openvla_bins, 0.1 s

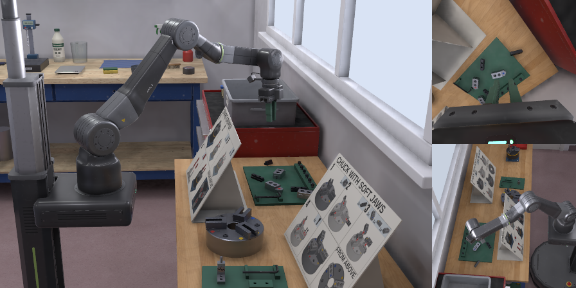R 209 -99 2026, 4 96 28, 55 -26 79, 19. Base. Camera 805, 1 -94 -33

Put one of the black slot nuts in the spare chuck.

128 143 141 120 126 124 136 128 128 128
